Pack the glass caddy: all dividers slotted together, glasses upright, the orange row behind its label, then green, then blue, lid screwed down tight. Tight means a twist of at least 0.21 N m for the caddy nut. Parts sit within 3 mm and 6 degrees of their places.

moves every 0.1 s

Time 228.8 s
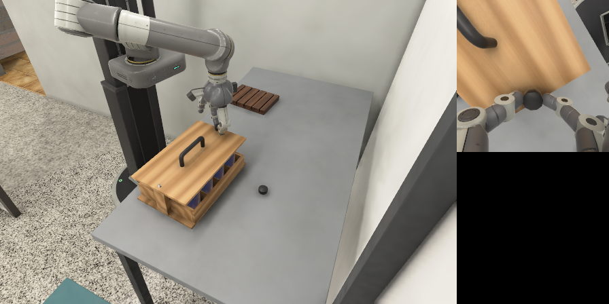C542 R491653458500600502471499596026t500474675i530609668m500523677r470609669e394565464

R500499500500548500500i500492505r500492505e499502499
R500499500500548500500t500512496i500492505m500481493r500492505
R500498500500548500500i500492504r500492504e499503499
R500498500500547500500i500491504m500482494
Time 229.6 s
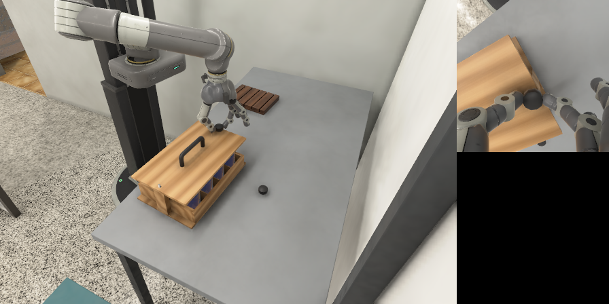C542 R492653458501600500592499540026t500474675i530595676m500524678r470595676e394567463

R500499500500548500500t500509497m500485495e500504498
R500499500500547500500t500508497m500486495
R500499499500547500500e500503499
R500498499500547500500e500505498
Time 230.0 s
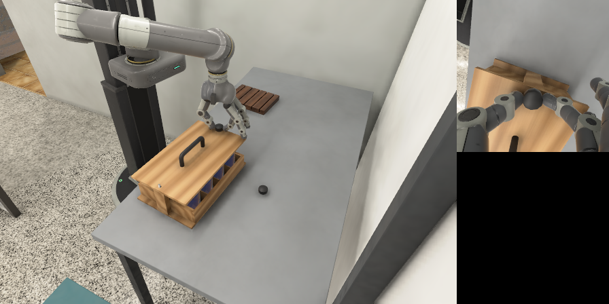C542 R492653458501600499595499468027t500473675i530594676m500524678r470594676e394569463

R499498499500547500500
R499499499500547500500e499505498
R499499500500548500500t500510497m500485495
R500499500500548500500e499506498
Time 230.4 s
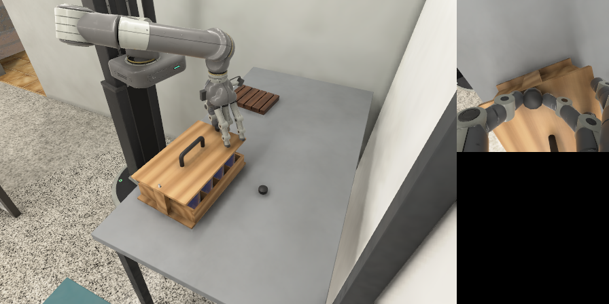C542 R491653458500600499557499418026t500474675i530594676m500523678r470594676e393571462

R500499500500546500500t500508498m500487496
R500499500500532500500t500503499m500494498
R500499500500514500500t500499500m500501500
R500499501500488500500t500498500m500502500e499500500
